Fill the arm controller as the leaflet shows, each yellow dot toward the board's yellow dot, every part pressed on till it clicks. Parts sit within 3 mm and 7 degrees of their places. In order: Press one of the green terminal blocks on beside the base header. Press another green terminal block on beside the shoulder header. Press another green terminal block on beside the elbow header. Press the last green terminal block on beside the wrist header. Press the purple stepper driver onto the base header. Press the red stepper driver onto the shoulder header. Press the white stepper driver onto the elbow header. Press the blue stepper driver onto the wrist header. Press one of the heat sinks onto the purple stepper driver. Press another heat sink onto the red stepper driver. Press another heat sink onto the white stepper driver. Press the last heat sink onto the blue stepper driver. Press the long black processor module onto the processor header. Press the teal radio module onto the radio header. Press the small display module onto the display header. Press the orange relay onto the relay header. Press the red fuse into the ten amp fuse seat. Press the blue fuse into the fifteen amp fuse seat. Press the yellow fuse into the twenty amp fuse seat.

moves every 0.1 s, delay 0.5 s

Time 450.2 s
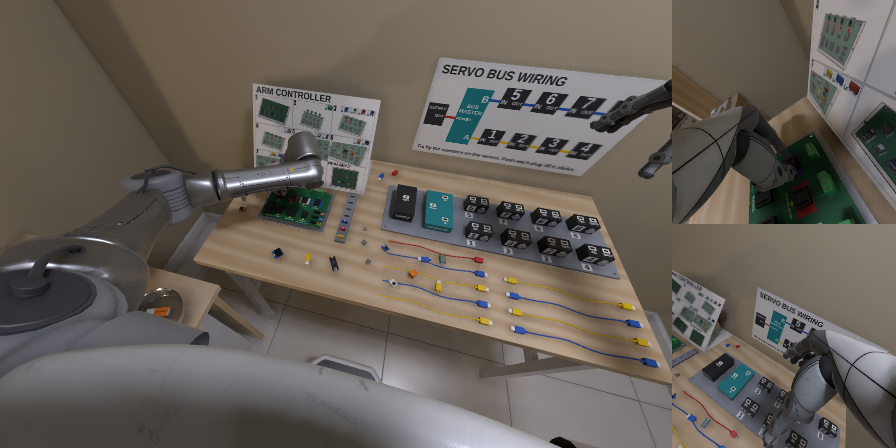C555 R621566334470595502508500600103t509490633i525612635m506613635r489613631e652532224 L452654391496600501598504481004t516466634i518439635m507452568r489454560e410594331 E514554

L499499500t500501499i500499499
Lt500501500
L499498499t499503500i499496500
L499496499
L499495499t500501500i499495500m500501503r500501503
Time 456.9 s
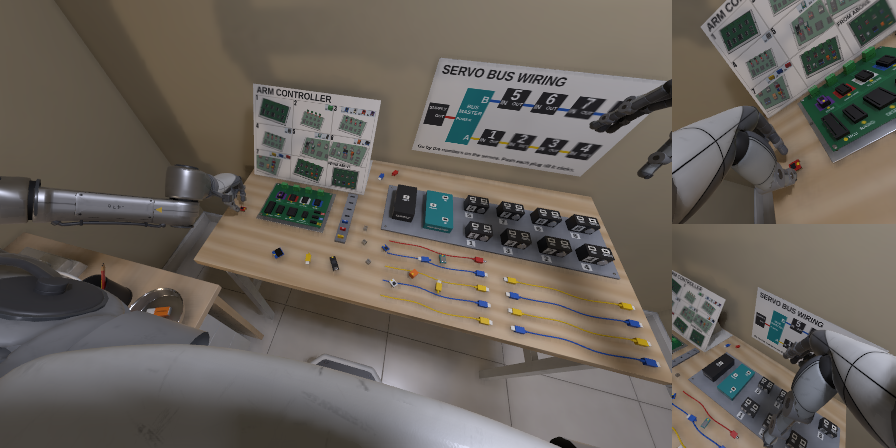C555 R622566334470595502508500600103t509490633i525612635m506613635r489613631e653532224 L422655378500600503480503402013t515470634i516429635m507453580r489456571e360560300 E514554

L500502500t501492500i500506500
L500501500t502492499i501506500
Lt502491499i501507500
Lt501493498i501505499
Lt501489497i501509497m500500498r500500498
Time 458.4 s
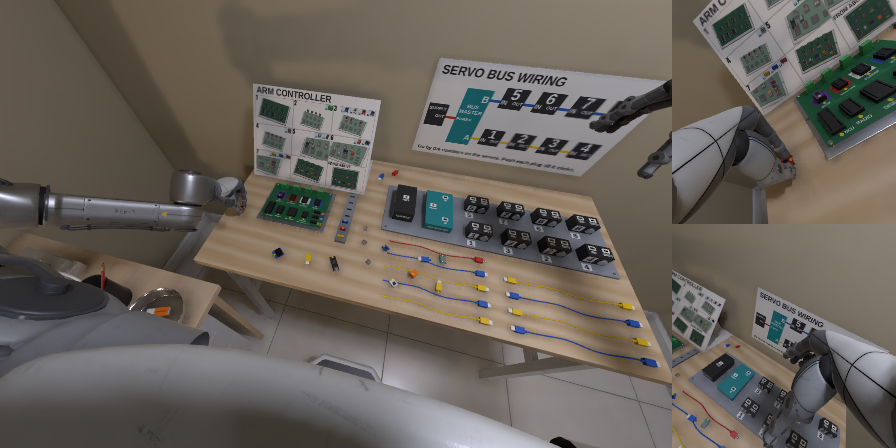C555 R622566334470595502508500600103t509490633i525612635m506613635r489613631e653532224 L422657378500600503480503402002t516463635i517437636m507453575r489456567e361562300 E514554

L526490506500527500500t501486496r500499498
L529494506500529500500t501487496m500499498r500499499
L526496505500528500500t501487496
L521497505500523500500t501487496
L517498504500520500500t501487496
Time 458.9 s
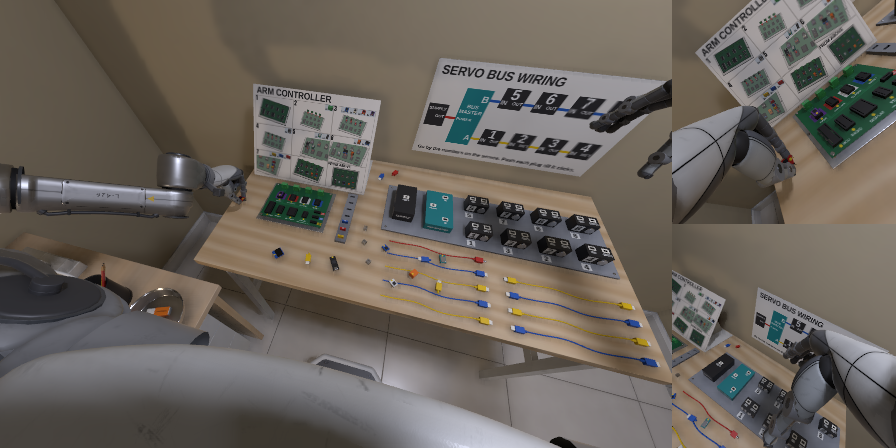C555 R622566334470595502508500600103t509490633i525612635m506613635r489613631e653532224 L426646379501600504462504408002t516463635i517437636m507453570r489455562e360553300 E514554

L517500502500518500500t501487496
L516499503500517500500t501487496e554453545
L514498504500517501500t501487496e559457543
L512496505500517501500t501487496e549473533
L517499503500520501500t501487496e535495524
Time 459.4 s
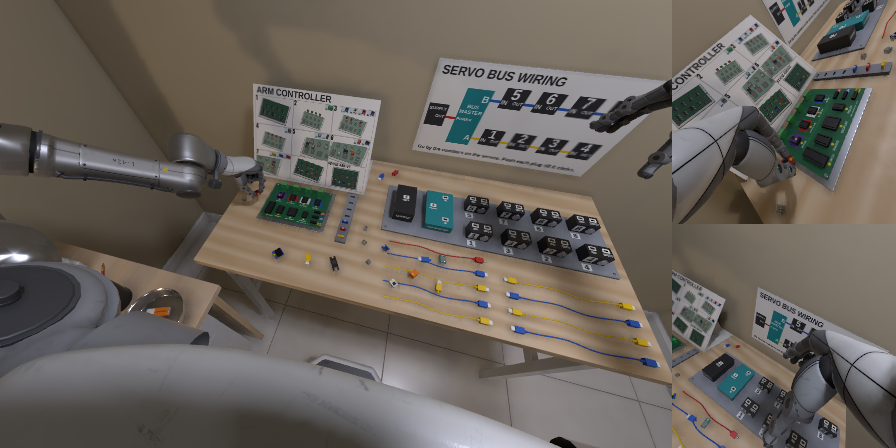C555 R622566334470595502508500600103t509490633i525612635m506613635r489613631e653532224 L438644382502600503424504435003t516463635i517437636m507452568r489454560e368543312 E514554

L523501503499525501500t501487496e532508523
L527504503499528501500t500487496e533514523
L528505504499527500500t500487496e532519522
L526508505499524499500t500487496i502514495e530522519
L521511504499520500500t500487496e525526516
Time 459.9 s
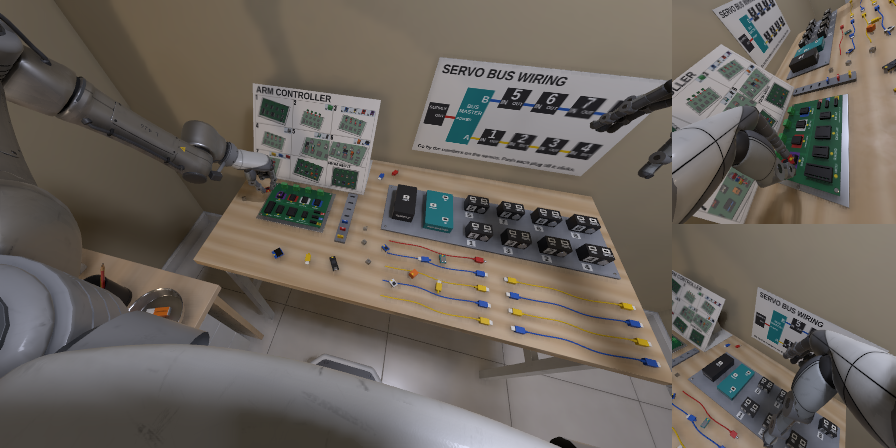C555 R621566334470595502508500600103t509490633i525612635m506613635r489613631e652532224 L446643384504600503408505462003t516463635i517437636m507452568r489454560e390525330 E514554

L515515502500515500500t500487496e518526511
L506516501500509500500t500486496e508527506
L501512500500505499500t500486496
L499506499t500486496
Lt500486496
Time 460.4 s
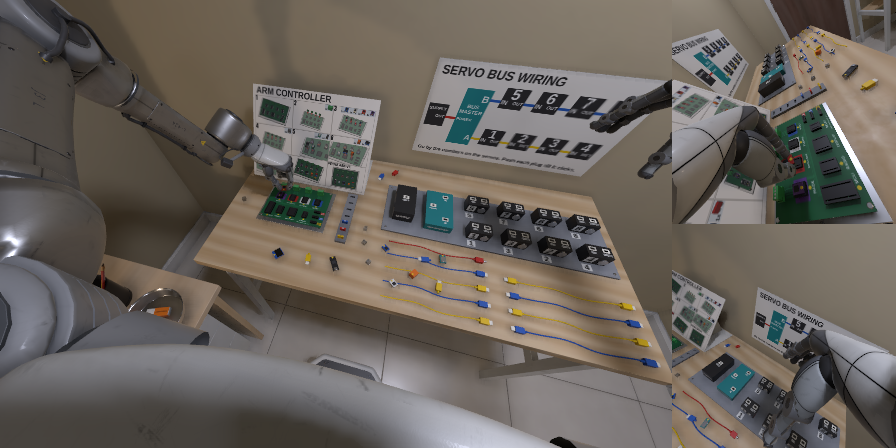C555 R621566334470595502508500600103t509490633i525612635m506613635r489613631e653532224 L459645387504600501400504505003t516463635i517437636m507452568r489454560e405531339 E514554

Lt500486496
Lt500486496
Lt500486496
Lt500486496
Lt500486496
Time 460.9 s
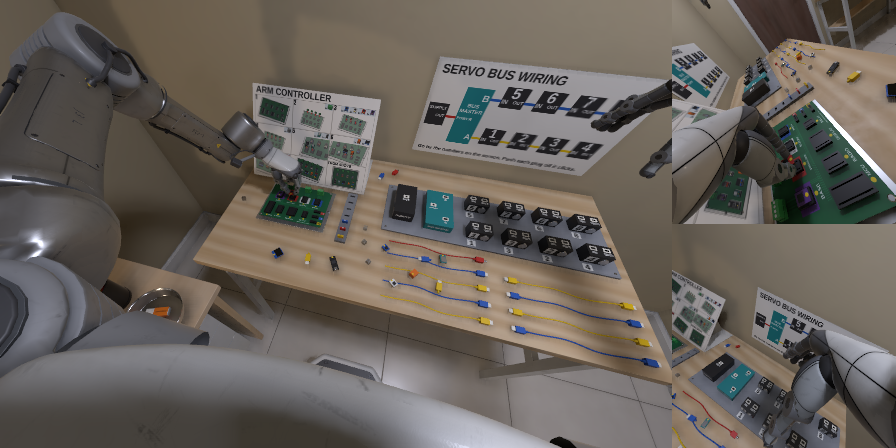C555 R621565334470595502508500600103t509490633i525612635m506613635r489613631e653532223 L463651388504600500402504521003t516463635i517437636m507452568r489454560e409540342 E514554

Lt500486496
Lt500486496
Lt500486496
Lt500486496
L498500500500501499500t500486496
L498502500t500486496
L498505499t500486496
L499505499t500486496
L499503499500501500500t500486496
L500501499t500486496
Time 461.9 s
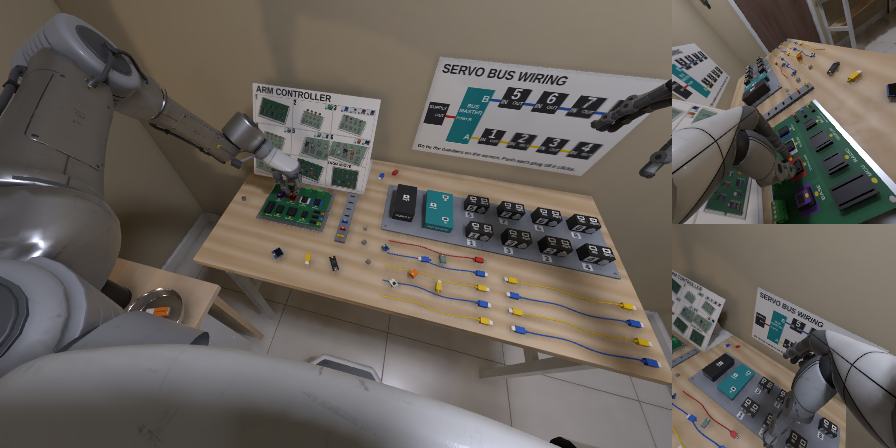C555 R621566334470595502508500600103t509490633i525612635m506613635r489613631e652532224 L464651388504600500402504521003t516463635i517437636m507452568r489454560e409540342 E514554

L499501499500500500500t500486496
L499501499t500486496
L499501499t500486496
L500501499t500486496
L500501499t500486496
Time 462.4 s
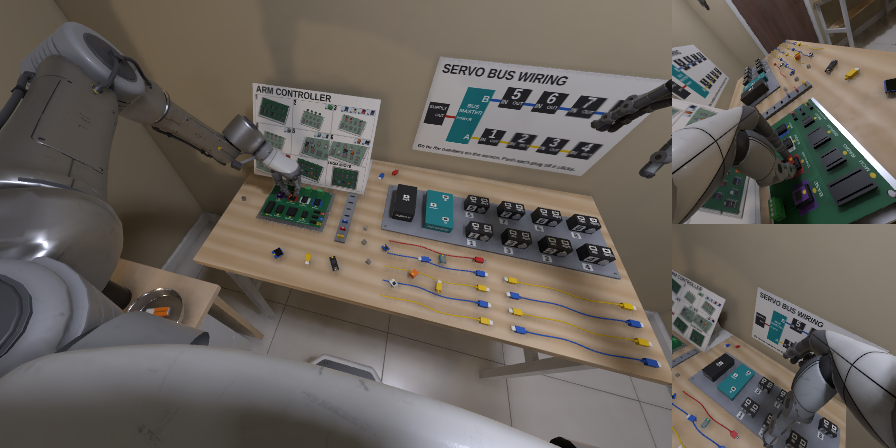C555 R621566334470595502508500600103t509490633i525612635m506613635r489613631e653532224 L463653388505600500403505523003t516463635i517437636m507452568r489454560e409543343 E514554

L499501499t500486496
L499500499t500486496
Lt500486496
Lt500486496
Lt500486496
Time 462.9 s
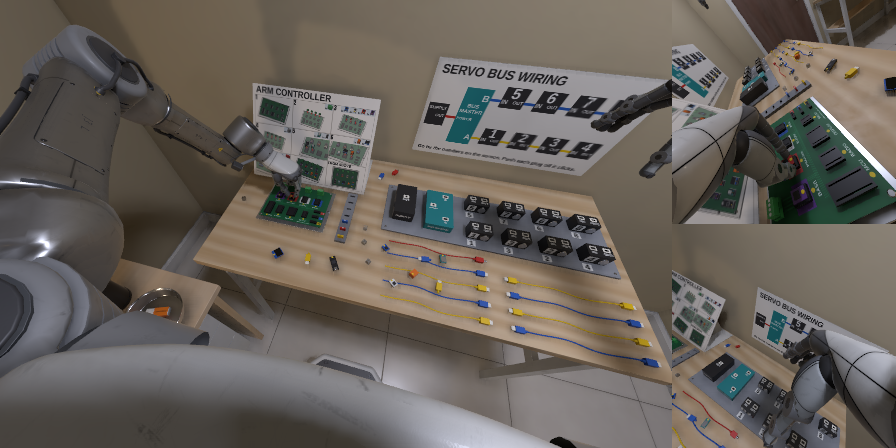C555 R621566334470595502508500600103t509490633i525612635m506613635r489613631e653532224 L463654388505600500403505523003t516463635i517437636m507452568r489454560e409543343 E514554

Lt500493498i501507498
L500498499t500499500i500501500
Lt500501500i500499500e499506500
L499498499
Lt500500499i500499500e497506499
Lt500501500i500499500
Lt499505500i499495500m500500501e498507500
L500497499t499504499i499495499m500500502r500502505
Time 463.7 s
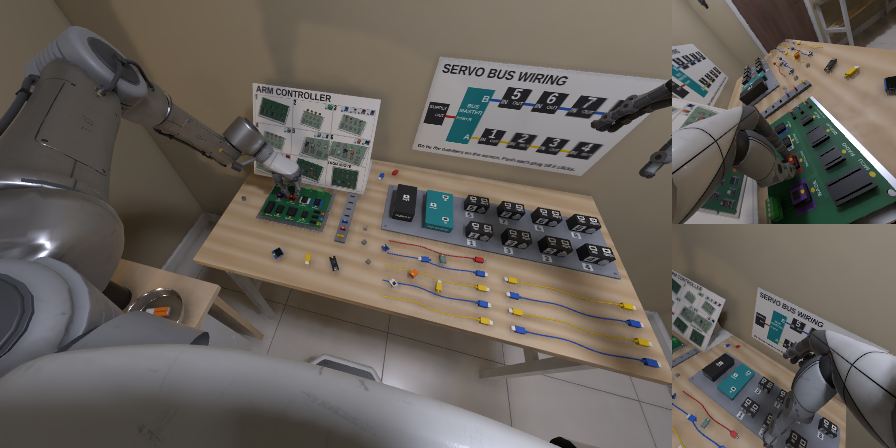C555 R621566334470595502508500600103t509490633i525612635m506613635r489613631e653532224 L463654388505600500403505523004t516464635i517436636m507452568r489454560e409544343 E514554

L499496499t500502499i500497499m500501508r500503507e497504499
L500494499m499501505r500502508e496503499
L499494499t501494500i500504500m499501510r500501507e496503499
L500494500t501495500i500503500e499502500
Lt501495500i500504500m500500505e499505501
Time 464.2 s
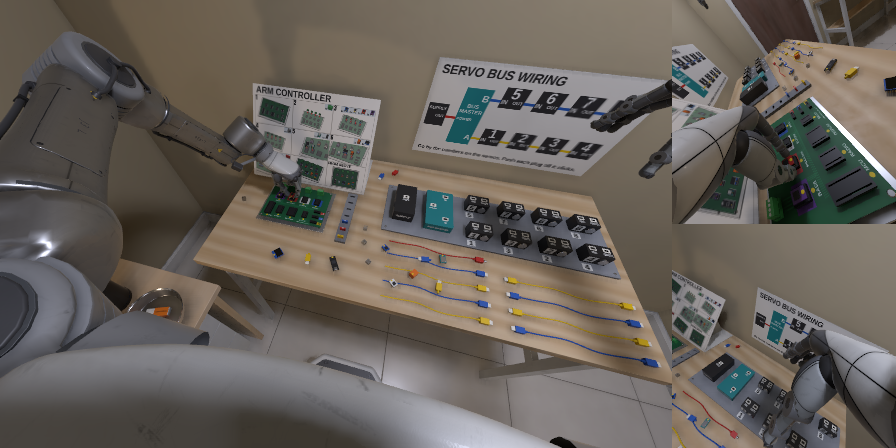C555 R621566334470595502508500600103t509490633i525612635m506613635r489613631e653532224 L463654388505600500403505523008t516467635i517434636m507452568r489454560e407546342 E514554

Lt500496500i500504500
L499500499t500496500e499507500
Re501504504 L499503499t501496500i501504500e499510500
L499505498t501496500i501504500e500512501
L499505498t501496500i501504500e500511500
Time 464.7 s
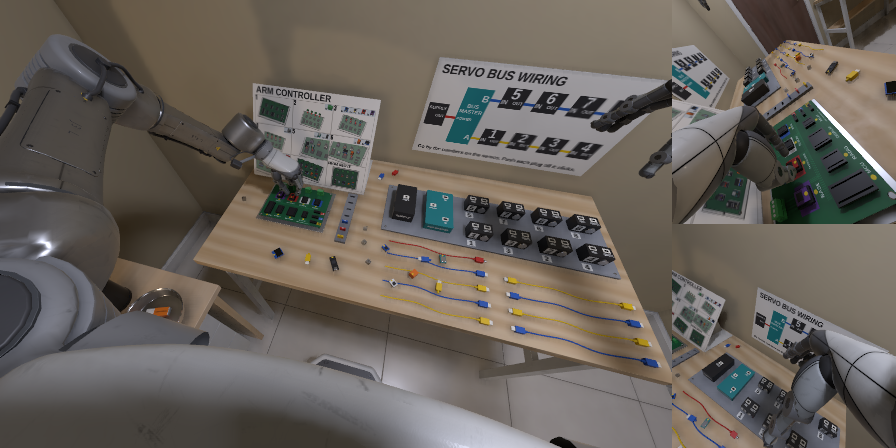C555 R621566334470595502508500600103t509490633i525612635m506613635r489613631e653532224 L463651388505600500403505523006t516465634i517433635m507454579r489457571e405546341 E514554

Re500501503 L499504498t501496500i500504500e500510500
Lt501496500i500504500
Li500504500
L500502498t500496499i500504499
Lt501490497i501509497m500500497r500499497
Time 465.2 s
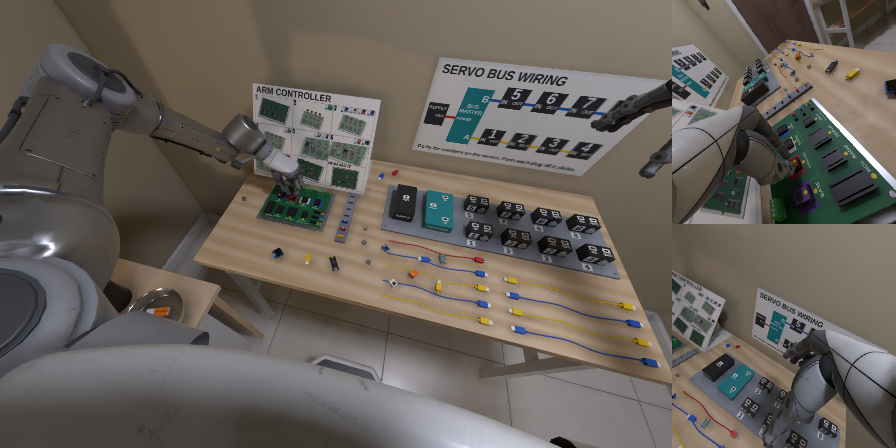C555 R621566334470595502508500600103t509490633i525612635m506613635r489613631e653533224 L463653388505600500403505523000t517459634i518438635m507453580r489457571e403549340 E514554

Lt501488496i502510496r500500497
Lt501487496i502511496m500500496r500500497
L500496499t501490497i502508497m500500498
L500486499t500500499i500499499m500500501r500500501
L507479493500499500500t498511500i498489500m500500504r500500503
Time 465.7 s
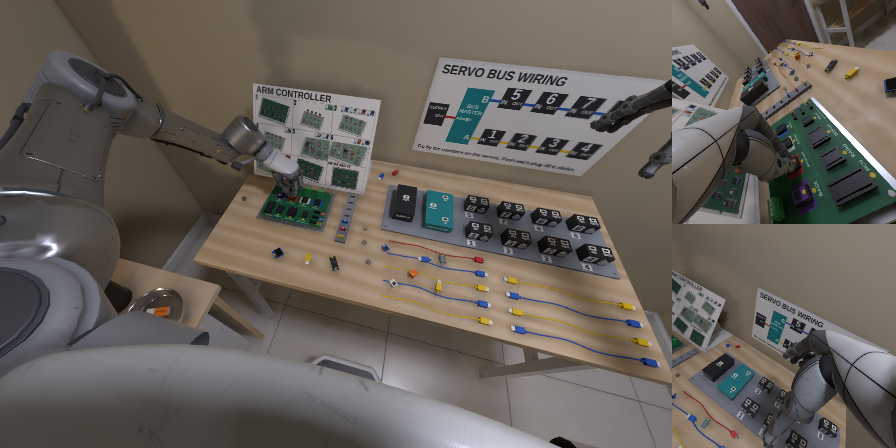C555 R621566334470595502508500600103t509490633i525612635m506613635r489613631e653532224 L463653388505600500403505522000t517457635i518442636m507453580r489457571e403550340 E514554

L517477482500496500500t498515500i498486500r500500503
L528482470500493500500
L536489461500490500500
L540496457500488500500
L542499456499487499500
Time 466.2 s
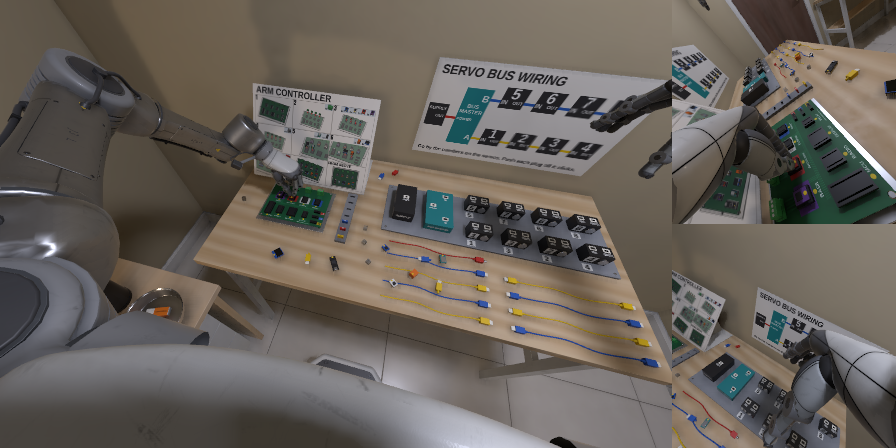C555 R621566334470595502508500600103t509490633i525612635m506613635r489613631e653532224 L463651388505600500403505523000t518455635i518443635m507453576r489457568e402549340 E514554

L542501455499486499500
L542502455500485499500
L541503456500484500500
L541503459500484500500
L542502459500484500500
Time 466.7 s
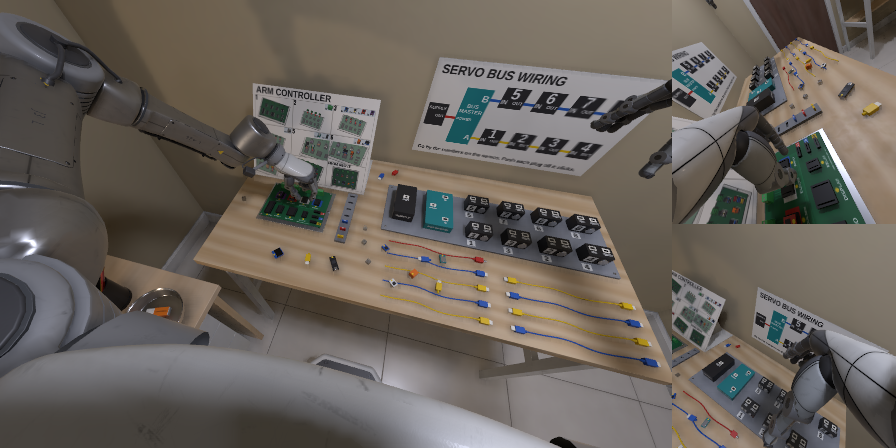C555 R621566334470595502508500600103t509490633i525612635m506613635r489613631e653532224 L478644373504600501400504509013t515470634i517429635m507453580r489457571e399539338 E514554

L542501458500484500500
L542501456501484500500
L541501456501485500500
L541502456500486500500e552526512
L542503457500487500500e559528509
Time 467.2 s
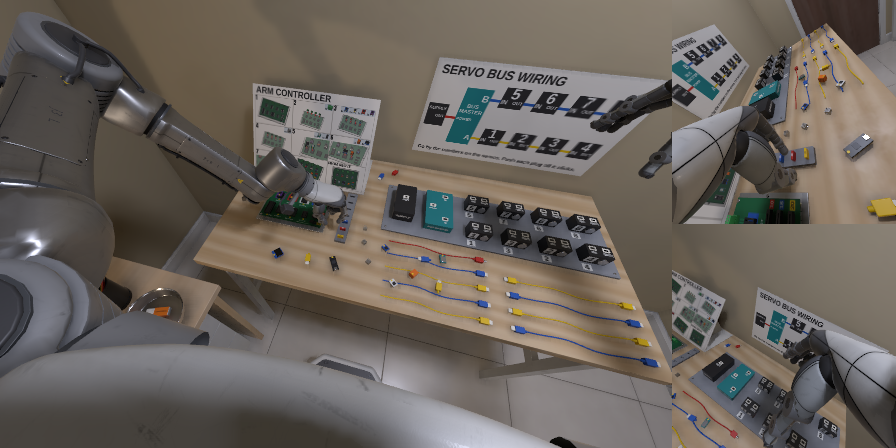C555 R621566334470595502508500600103t509490633i525612635m506613635r489613631e653532224 L499646351503600501402503482013t515470634i517429635m507453580r489457571e406541341 E514554

L539504460501489500500e557526506
L534503465501492500500e551525501
L526502473501495500500e541517499
L519501480501497500500e530512498
L511501487501498499500e519508498
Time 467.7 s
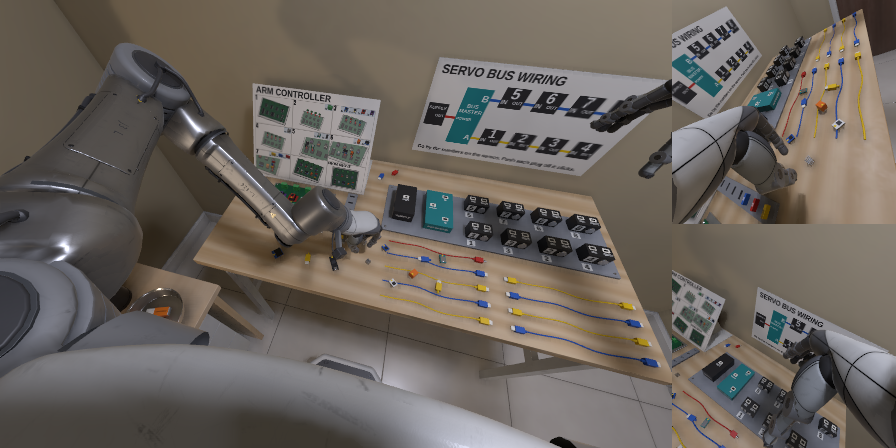C555 R621566334470595502508500600103t509490633i525612635m506613635r489613631e652532224 L521646330502600501410503456013t515470634i517429635m507453580r489457571e426551348 E514554

L504500494500499499500e507504499
hold
hold
hold
hold
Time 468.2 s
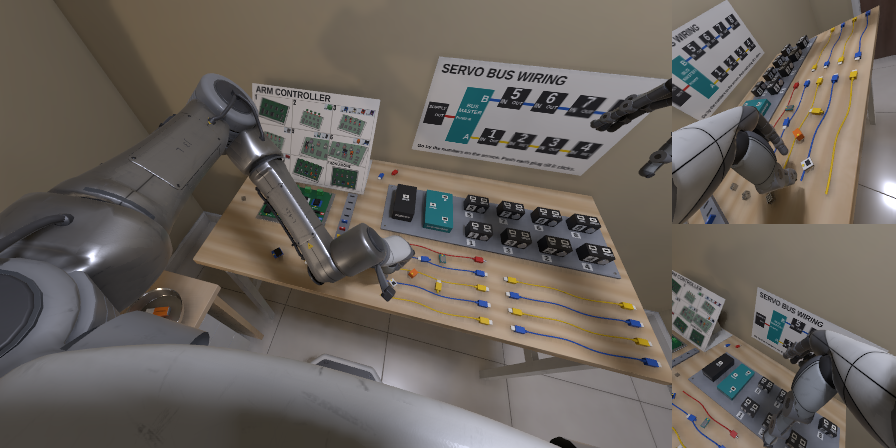C555 R621566334470595502508500600103t509490633i525612635m506613635r489613631e652532224 L536648314502600502417503444013t515470634i517429635m507453580r489457571e449562348 E514554

hold
hold
hold
hold
L498499499
hold
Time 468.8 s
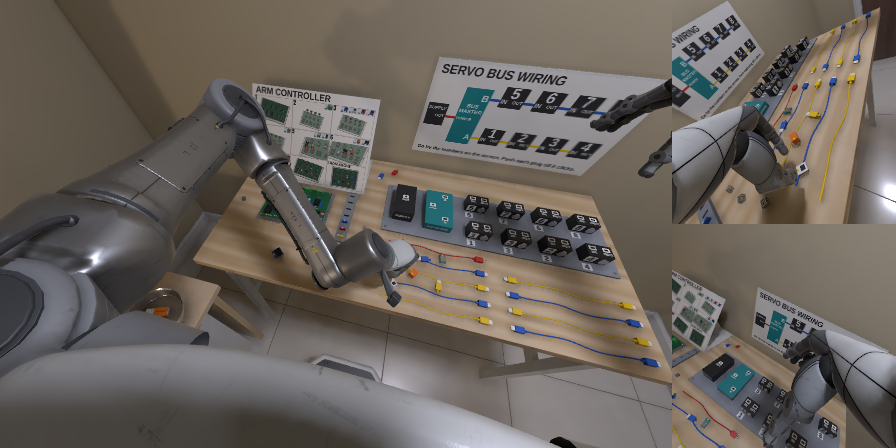C555 R621566334470595502508500600103t509490633i525612635m506613635r489613631e652532224 L538648312503600502418503443013t515470634i517429635m507453580r489457571e451563348 E514554

L498500499
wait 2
L499500499
L500506499
L501514498
L501520497
L501522497
L500519498
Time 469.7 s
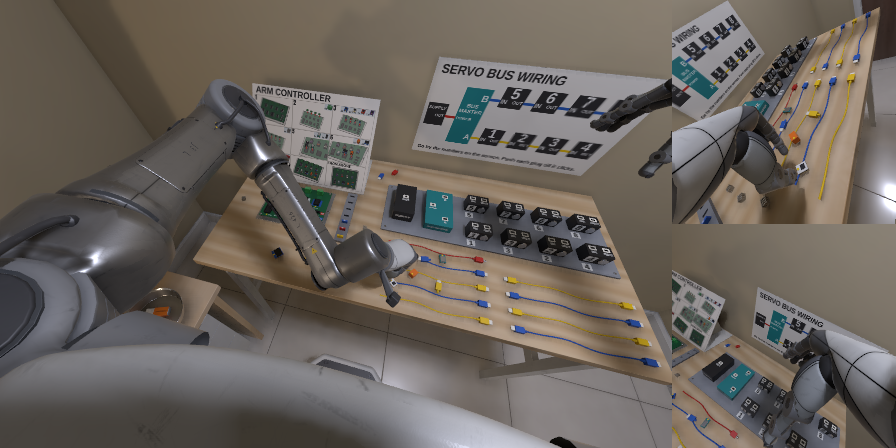C555 R621566334470595502508500600103t509490633i525612635m506613635r489613631e652532224 L537648312503600502418503443013t515470634i517429635m507453580r489457571e451563348 E514554

L499514499t501497500i500501500
L499508499t501494500i500505500
L499504499
L499503500t501494500i500505500
L500502500t501493500i500505500
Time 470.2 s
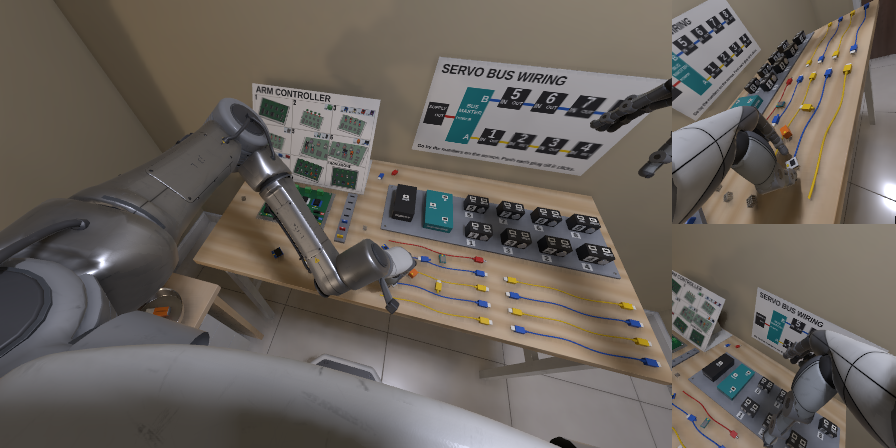C555 R621566334470595502508500600103t509490633i525612635m506613635r489613631e652532224 L538657312502600502418503444013t515470634i517429635m507453580r489457571e451570347 E514554

L500501500t501493499i500505500
L500501500t502491499i501505500
Lt501494498i501503499
Lt501491497i501507497m500500499r500500499
Lt501487496i501511496m500500496r500500497
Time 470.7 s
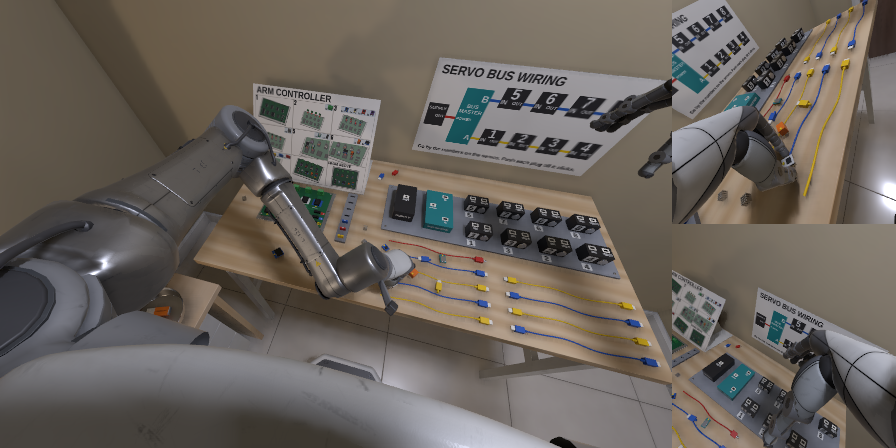C555 R621566334470595502508500600103t509490633i525612635m506613635r489613631e653532225 L538659312502600502417503444008t515468635i517435636m507453580r489457571e452573346 E514554

Lt502486496i502512496
L499498499500500500500t501486496m500500497r500500497
L498490499t501486496m500500497r500500497
L498480499500499500500t501486496m500500497r500500497
L497472500500496500500t501487496m500500497r500500497e501482504
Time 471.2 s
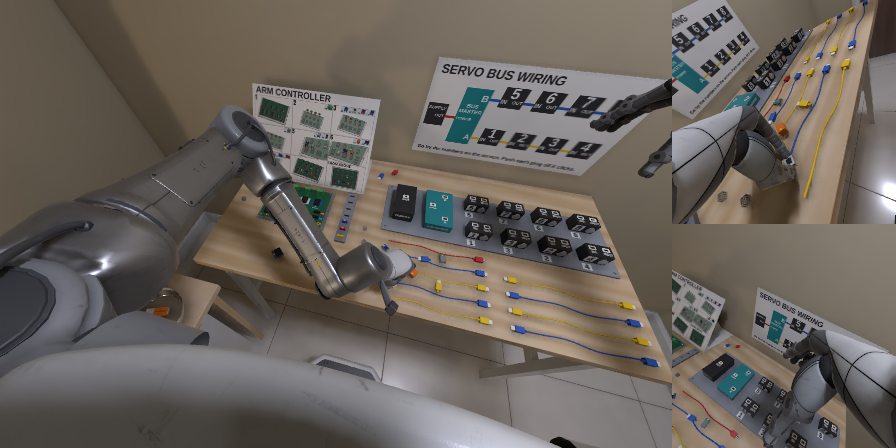C555 R621566334470595502508500600103t509490633i525612635m506613635r489613631e652532224 L538659312502600502417503444003t516465635i517437635m507453579r489457570e451573346 E514554

L496470503501492500500t501487496m500500497r500499497e503481504
L489473512501487500500t501487496m500500497r500499497e494483504
L481478522500483500500e484486503
L472486530500477500500t501487497m500500497r500499498e477492502
L467494534500473500500t501487497m500499497e475499500
